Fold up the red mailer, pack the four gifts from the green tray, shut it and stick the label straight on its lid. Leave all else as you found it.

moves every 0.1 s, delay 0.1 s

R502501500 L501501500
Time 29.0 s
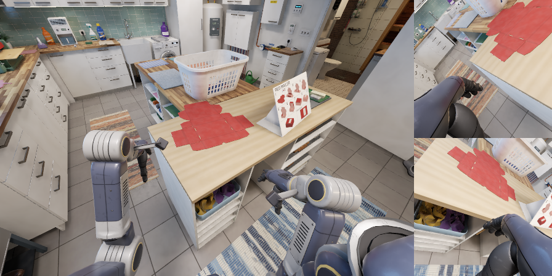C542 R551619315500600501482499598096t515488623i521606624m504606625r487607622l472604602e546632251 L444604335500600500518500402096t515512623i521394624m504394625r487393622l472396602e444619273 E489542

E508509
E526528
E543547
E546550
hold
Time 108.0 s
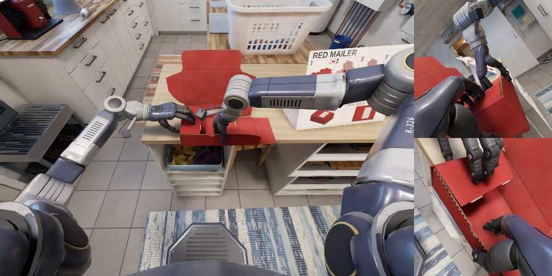C554 R512615336516593467466537586051t522542623i521604625m503611625r488607621l472604602e585535307 L474610348556583505418556494068t515493624i521411625m504409625r487413621l473412610e391594280 E500554

Li500504500m499508501
Lm499509501
Li500505500m499510501
Lm500511502
L502516501498500505500i500505501
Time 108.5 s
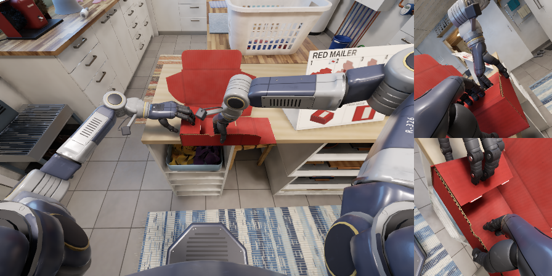C554 R512615336516593467466537586051t522542623i521604625m503611625r488607621l472604602e585535308 L474610348553585505416553494068t515493624i521411625m504410624r487413621l473412610e391594280 E500554

L501519501498500510500i500505501m500511502e496488506
L499522501498500514500i500505501m499512501
L500523501498500513500i500506500
L501522501497500508500m499514501
L502519501497501502500i500508500m500516501
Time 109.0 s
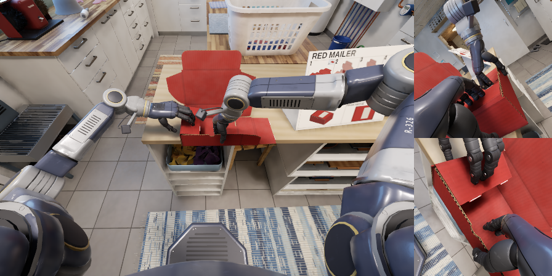C554 R512616336516593467466537586050t522543623i521604625m503612625r488607621l472604602e585536308 L473610348547588506412548494069t515493624i521410625m504409625r487413621l473412610e389590282 E500554

L502515502498501498500i500509500m500516501
L503510501499500496500m500516501
L502507501499500496500m500515500
L501507501499500498500m500514500
L500508501499500502500m500512499
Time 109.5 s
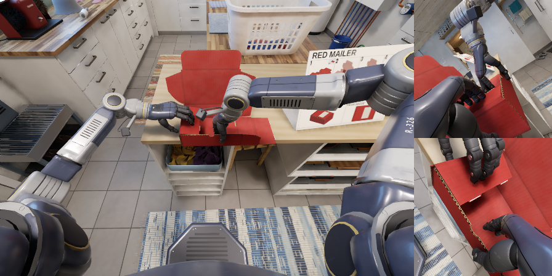C554 R511616336516593467466537586051t523542623i521604625m504612625r488607621l472604602e584535307 L474610347557582505418557494062t515493624i521417625m504415626r487413621l473412610e391596279 E500554

L500512501499500506500i500502501m500510499
L500516501499500509500i500500501m500509498
L500517501
L501516501498500505500i500501500m500510499
Li500501500
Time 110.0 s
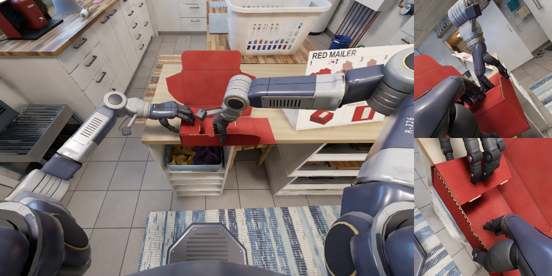C554 R512616336516593467466537586051t523542623i521604625m504612625r488607621l472604602e585535308 L474610348553584505416554494064t515493624i521415626m504413625r487413621l473412610e391594280 E500554

Li500501500m501511499
L500516501499500506500
L499519501498500510500i500501500e495489505
L497522500497500514500i500501500
L496525500497500517500
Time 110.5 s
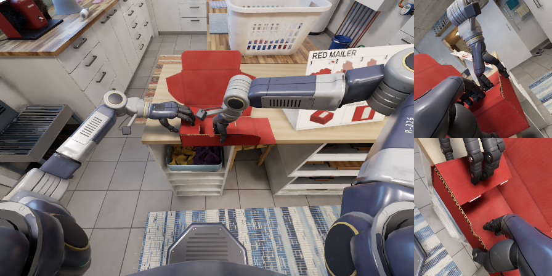C554 R512616336516593467466537586051t523542623i521604625m504612625r488607621l472604602e585535308 L473610348549587505413549494067t515493624i521412625m504410624r487413621l473412610e389591282 E500554

R501509500 L496527501497500517500i500504500m500516500
L497528501497500514500i500506500m500518501
L499527501497500509500i500508501m500521501
L500524501498500501500i500510501m500523501r501503501
L502519502498501495500i500511501m501524501
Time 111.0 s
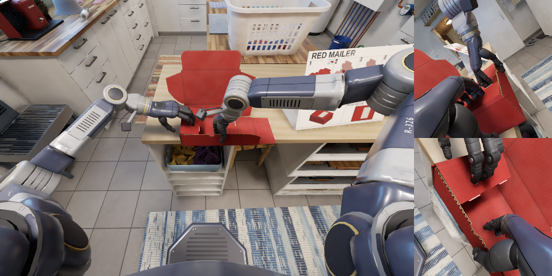C554 R511616336516593467466537586050t523544622i521604625m504613625r488607621l472604602e584536308 L472610348542590505410543494071t515493624i521408625m504406624r487411621l473412610e389590282 E500554

L504514502498501492500i500511501m501524500r501503500e506514495
L504510501499500492500m501523499r500502500
L502509500499500497500i500507500r499500500
Li500504500m500517498
L499512500498500507500i500502500m500515498r500499500
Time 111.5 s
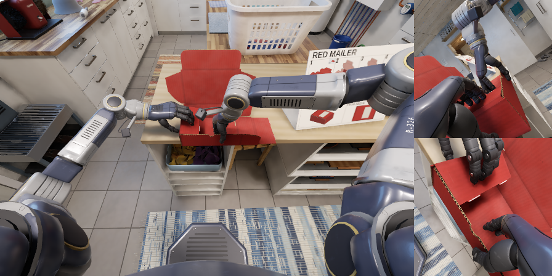C554 R511615335516593467466537586050t523542623i521604625m504612625r488607621l472604602e584535307 L474610347558581505419558494061t515494624i521418626m504417626r487414622l473412610e391595279 E500554

L499515500498500510500i500501500m500514498
Li500499500m500513498
hold
L500516501i500499500m500514498
Lm501514498
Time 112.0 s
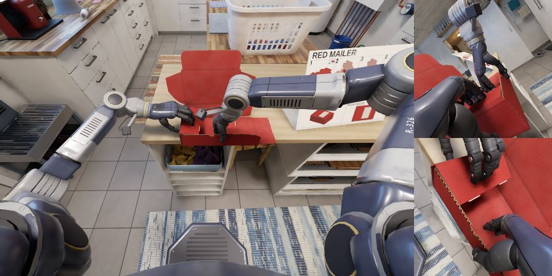C554 R511615336516593467466537586050t523543623i521604625m504612625r488607621l472604602e584535307 L474610348553584505416554494063t515493624i521416626m504415626r488413622l473412610e390593280 E500554

L500516501498500506500i500499500m500513498
L498518500498500510500
L496520500498500513500
L495523501497500515500
L494525501497500517500m501517499e495481511
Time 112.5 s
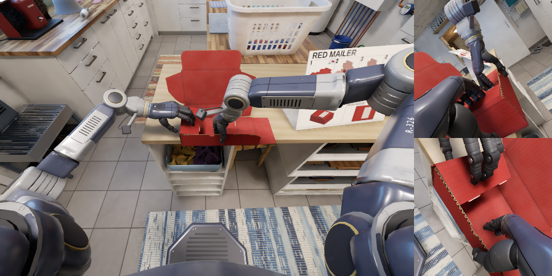C554 R511615336516593467466537586050t523543622i521604625m504613625r488607621l472604602e584535308 L472610348545589505411545494069t515493624i521410625m504409624r488412622l473412610e389590282 E500554

L493528501497500518500m501520500e495480511
L493531501496500517500i500507500m501522500e497483510
L494532501496500514500i500509500m501525500
L495532501496500511500i500511501m501527500r500504500
L497529501497500505500i499513501m501529500r500505500
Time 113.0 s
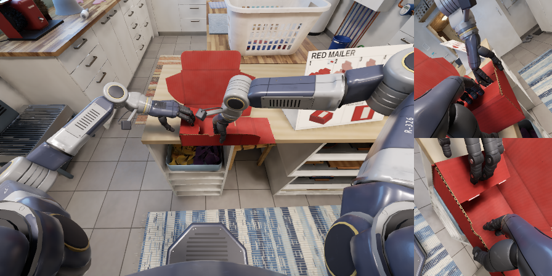C554 R511616336516593467466537586049t523544622i521604625m504613625r488607621l472604602e584536308 L471610348536593506407537493073t515494624i521407624m504405623r488409622l473412610e387585284 E500554

L499526502497501499500i499514501m501531500r500506500
L501523502497501496500i500514501m501531500r500506500
L502519501498500495500i500514501m501530499
L502515501498500494500
L502513501498501494500m500525497r500498500
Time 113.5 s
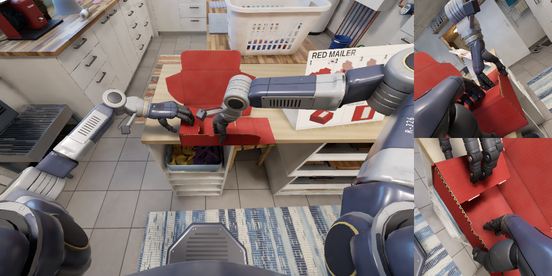C554 R511615336516593467466537586050t523543622i521604625m504612625r488607621l472604602e584535308 L473610348554584506416555494063t515494624i521416626m504415627r488416622l473412610e390594279 E500554

L501512501499501498500
L499512500499500503500i500504499r500497500
L499513500498500508500i500502499m500518495e495490505
L499514501498500510500i500501499m501516495e493486507
L499515501498500508500i500499500m501515496
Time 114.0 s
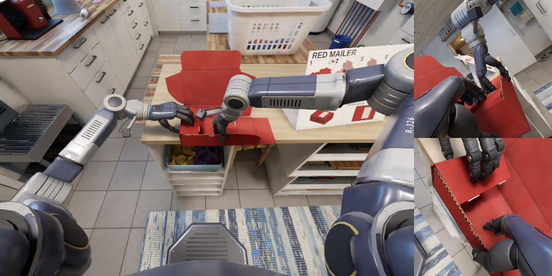C554 R511615336516593467466537586050t523543623i521604625m504612625r488607621l472604602e584535307 L474610347555583505417555495060t515493624i521419625m503418626r488413622l473412610e390593280 E500554

Li500498500
Li499498500m501515497
Li499498500m501514497
Rt492491502i500495501m500489501r500494500l500497502 Li500498501
Ri500489501m500482501r500487500l500491505 Li500498500m500514498
R501504500r500488500 L499513500499500504500i500498500m500514499
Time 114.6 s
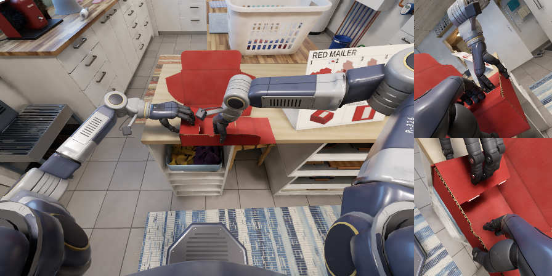C554 R511616336516593466466538586049t518537624i521598627m504605625r488601621l472601604e584535307 L474610347553585505416553494063t515493624i521414626m505415624r488413622l473412610e390593280 E500554

R501483498t497495500i500494498m500487500r500488500l501491504 Li500499500m500514499
R501460498t499496500i500494499m500488500r500488500l501491503e503479492 Lm500514500
R501451497t500496500i500491500m500488500r500488500l500491502e505477490
R503456497501498501500t500485500i500499500m501500500r500496500l500495501e511493491 Lm499513500
R507471502506494504500t500482500i500493500m500494500r500496500l499497500e521510490
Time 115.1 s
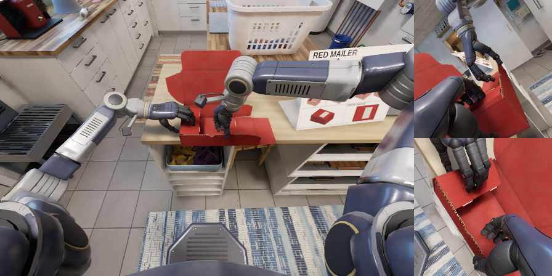C554 R512600334516592464466539585040t515531624i521586626m504585625r488584621l473587609e587530303 L474611347553585505416553494065t515493624i521413625m505414624r488413622l473412610e390593279 E500554

R513485507510491507500l500497500e529519486 Li501501500m499514500
R515490509511489508500
R515491509511489508500
R514491509512489508500l500499500
R515491509512489508500 Lm500513501
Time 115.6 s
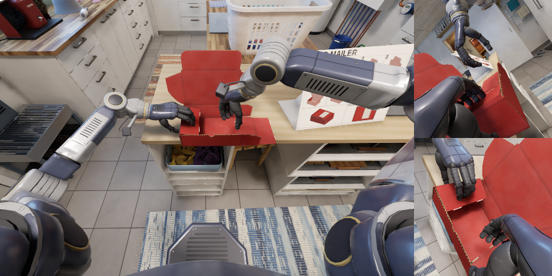C554 R518591339509598485447518583052t515514624i521581626m504581625r488581621l472583609e602538293 L474611347553585505416553495065t515493624i521413625m504414625r488413622l473412610e390593279 E500554

R519492509510490507500 Li500501500
R525493509508491506500
R536495509505492504500e522518471 Lm500513500
R546496509501494501500e519513471
R551497508500495500500e516513472
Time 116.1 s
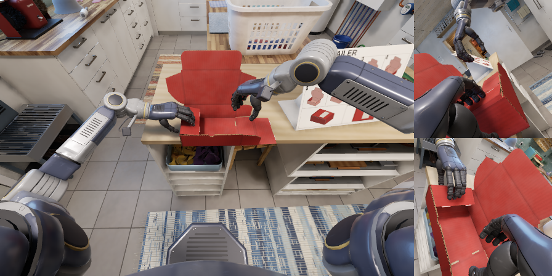C554 R535586345500600500432500573052t515514624i521581626m504581625r488581621l472583609e614547279 L474611347553584505416554494065t515493624i521413625m504414625r488413622l473412610e390593279 E500554

R551497508500494500500e512514477 Li499501500m499512500e500497503
R551497509500494500500e509512482
R545498508499495500500e506508487
R527499505499497500500 Li500501500
R508501502500498499500
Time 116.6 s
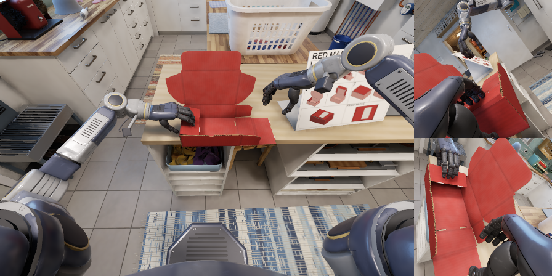C554 R558584348499600500426499567052t515514624i521581626m504581625r488581621l472583609e619554269 L474611347553584505416553495065t515493624i521413625m504414625r488413622l473412610e390593279 E500554

Li500501500m500511500
hold
R500501500 Lm500511500
hold
R500501501 Lm500510501
R500501502
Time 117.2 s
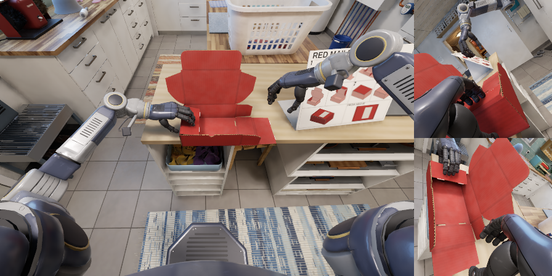C554 R559584349500600500425500566052t515514624i521581626m504581625r488581621l472583609e619553270 L474611347553585505416553495065t515493624i521413625m504414625r488413622l473412610e390593279 E500554

hold
Li500501500
hold
Lm499511500
Rt500499500i500501500m500498499
Rt500493501i499508501m500486493r500492498l500498500
Rt500484501i497517501m501473479r500476488l503481497 Lm499510500
Rt500478499i495519499m502469462r502461465l506460481
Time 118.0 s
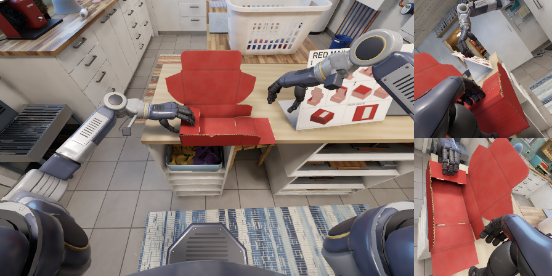C554 R559584349500600500425500566054t515510625i520586626m504572621r488577620l472581609e619553270 L474611347553585505416553495065t515493624i521413625m504413625r488413622l473412610e390593279 E500554

Rt500481498i496516497m502477462r502468450l506460459
Rm501490472r502484460l502476458 Li500502500
Rl500496472
Rm500499494l501501488
Rm500500497r500500498
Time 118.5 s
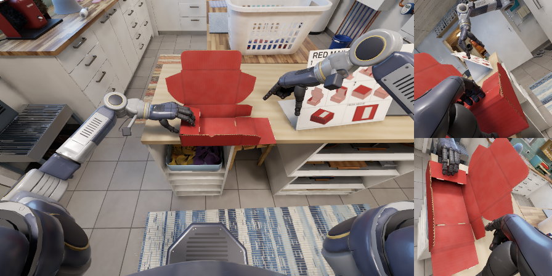C554 R559584349500600500425500566071t515488623i516605624m506544576r490540568l478539563e619553270 L474611347553585505416553495065t515493624i521413625m504413625r488413622l473412610e390593279 E500554

R499504513498500498500l501500498
R499508533496499495500l500500499
R499511547494498493500r500501499e475488547
R499512550493498492500e469486548 Li501501500m500510501
R499521540495499493500e472495538
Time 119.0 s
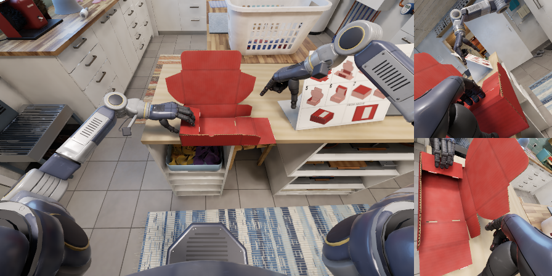C554 R559587363507599493424510565072t515488623i516605624m506544574r490540566l478539560e609550288 L474611347553585505415553495065t515493624i521413625m504413625r488413622l473412610e390593279 E500554

R499529525497499496500e481506523
R499541512499499498500e491516511 Lm500511500
R497549504e497524503
R494545496e502520497 Li500503501
R491531489e505513493
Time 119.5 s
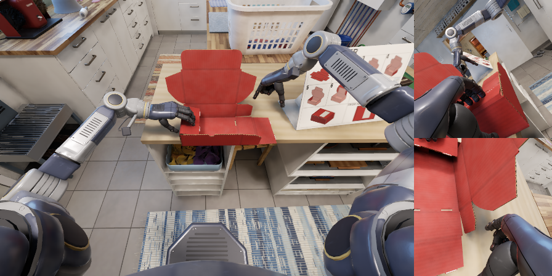C554 R558608372513599489424517563072t515488623i516605624m506544574r490540566l478539560e604557293 L474611347553585505416553494065t515493624i522413625m504413625r488413622l473412610e390593279 E500554

R490516482
R490504477 Li499502500
R490499474 Lm500511500
R490497474
R488497475
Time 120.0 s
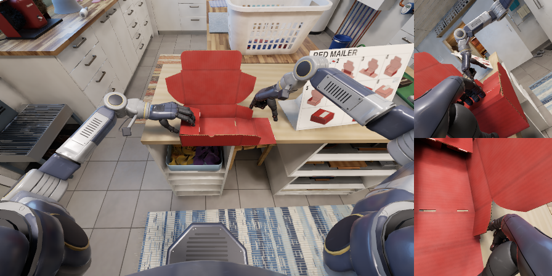C554 R553611362513599490424517563072t515488623i515606624m506544574r490540566l478539560e609560287 L474611347553585505415553494065t515493624i521413626m504413625r488413622l473412610e390593279 E500554

R485497478e505491494
R480498482e502492498 Li499503500
R476500487500501501500e498497503
R473502492502502502500e496500506
R473503497504502504500e497505504
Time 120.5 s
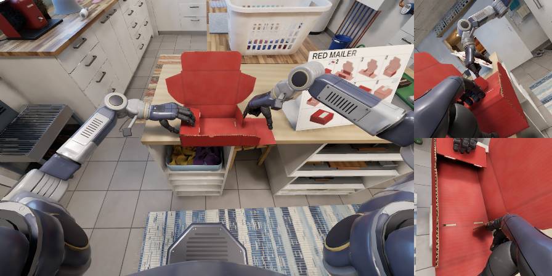C554 R543610352512599490425516564072t515488623i515605624m506544574r490540566l478539560e610558286 L474612347553585505415553494065t515493624i521413626m504413625r488413622l473412610e390594279 E500554

R475505501505503507500e498508502 Li500503500m500512500
R478506505507504508500e499510500 Lm500512499
R481508508508505508500
R483507510507504508500i501502499 L500511500
R494503504503502503500
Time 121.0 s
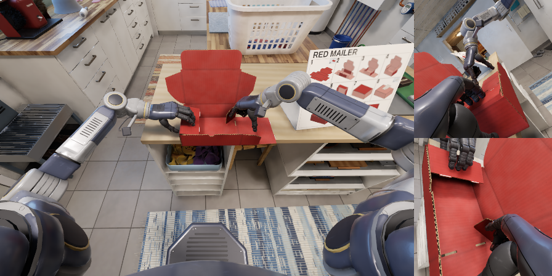C554 R530612355499600501429499570071t515488623i515604624m506544574r490540566l478539560e609564286 L474611347553585505415553494065t515493624i521414625m504413625r488413622l473412610e390593279 E500554

R508498495497498497500
R518495491493495493500i500505498
R522495493492495491500
R523492495494495492500i499507498 Li500502500
R522487495497495494500i499504498e504483496
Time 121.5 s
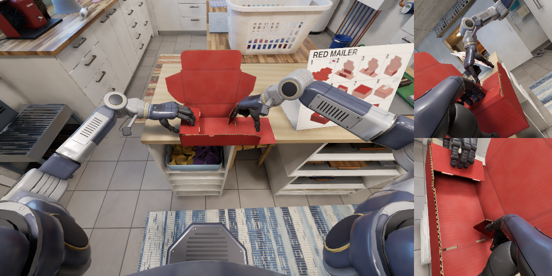C554 R537610352508600494426510566071t515488623i516603625m506544574r490540566l478539560e610559286 L474611347553585505415553494065t515493624i521413625m504413625r488413622l473412610e390593279 E500554

R522476493502494497500i499502499e511484485 Lm500512500
R520463490508493501500i500499500e515490476
R510466494511491503500i500499501e512495480
R497481502511489502500e503503494
R486492509510488502500e497509505
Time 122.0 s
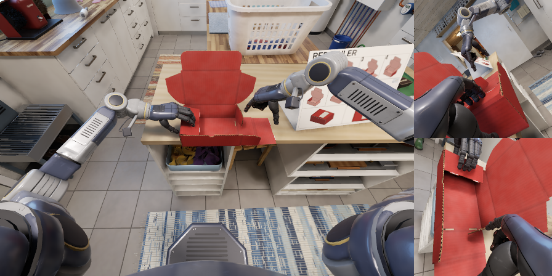C554 R546594350509599506417504556072t515488623i515606623m506544574r490540566l478539560e615555278 L474610347553585505415553494065t515493624i521413625m503413625r488413622l473412610e390593280 E500554

R481498512510487502500e495511508 Lm501512500
R480501511510486501500e493510511
R480500511511486501500
R480500512511486502500
R480499513511486502500
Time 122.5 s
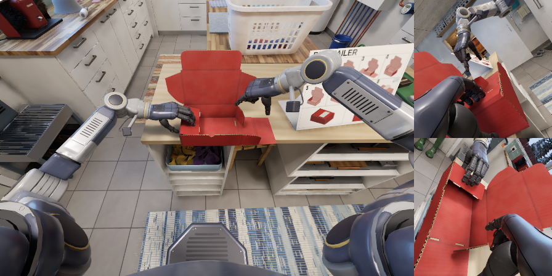C554 R535593357503596527406493533072t515488623i515606624m506544574r490540566l478539560e611561283 L474611347553585505415553494065t515493624i521413625m504413625r488413622l473412610e390593279 E500554

R485501509508490501500
hold
R499501500501499500500
hold
hold
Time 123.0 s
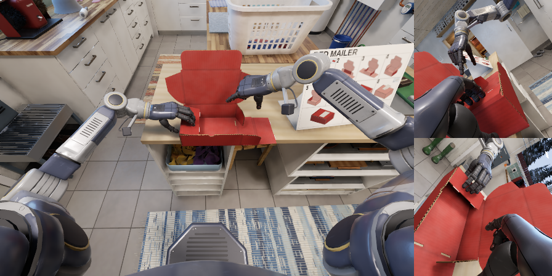C554 R530592360498593536403490521072t515488623i515606624m506544574r490540566l478539560e610564285 L474611347553585505415553494065t515493624i521413625m504413625r488413622l473412610e390593279 E500554

Rm500500501
Ri502500500m500501513r500500503l501500501
Ri504500500m499515536r499503529l501498516
Ri505500500m498547547r497530552l499512539 Lm500513500
Ri504501500m498559536r495558550l493544546
Rm499547515r499558527l492565526
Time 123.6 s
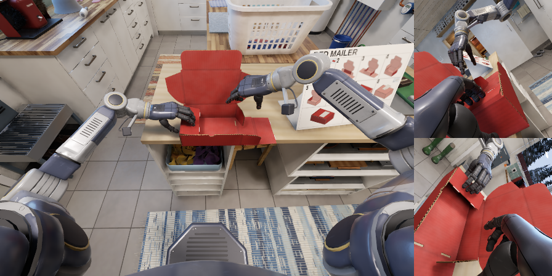C554 R530593360498593536403490521091t515488623i520606624m504583624r487565617l478550600e610564285 L474611347553585505415553494065t515493624i521413625m504413625r488413622l473412610e390593279 E500554

Rm500520501r500534506l495550505
Rm500508499r501516498l499526493
Rr500509498l500509495
hold
hold
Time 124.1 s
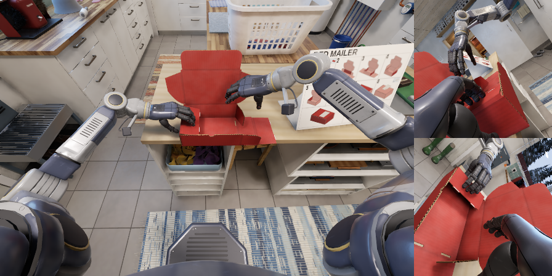C554 R530593360498593536403490521096t515488623i521606624m504606625r487607621l472604602e610564285 L474611347553585505415553494065t515493624i521413625m504413625r488413622l473412610e390593279 E500554

hold
hold
hold
Li499503500
hold
hold
Li500503500
hold
hold
hold
hold
Lm500513499
hold
hold
hold
Li500502501
hold
Lm500512500
Li500502500
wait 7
R503519500t500513502i500487502m500490501r500491500l500494504e501508496
R506535500t500517502i500483502m500487501r500487500l501491505e501517492
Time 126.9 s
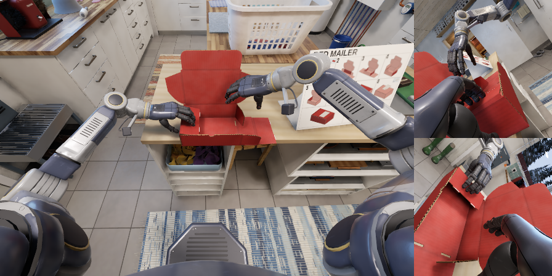C554 R531593360498593536403490521096t515488623i521606624m504606625r487607621l472604602e610566284 L474611347553585505415553494065t515493624i521413626m504413625r488413622l473412610e390593279 E500554

R505536500t500515501i500485501m500487500r500488500e500518493 Li500502499
R501528500t500510500i500489500m500489500r500488500l501492503e499514496
R500524500t500510500i500490500m500488500r500488500l500492503e498512497
R500521500t500505500i500496500m500489500r500489500l500491502e498511497 Li500502500
R500514499t500504500i500496500m500495500r500495500l500491501e498507499
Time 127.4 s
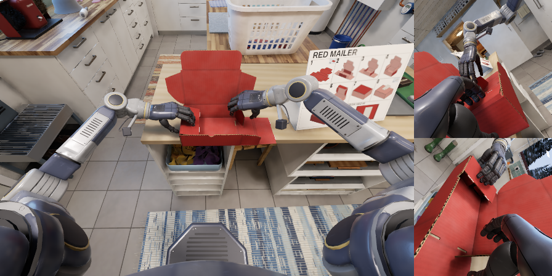C554 R532611360498593536403490521058t515510625i521583626m504584626r487584621l473589609e609574281 L474611347553585505415553494065t515493624i521413625m504413625r488413622l473412610e390593279 E500554

Rt500503500m500497500r500497500e500501500
R499501500 Li500502501
Rt500507499i500496499m500496499
Rt500501500i500499500m500499500
hold
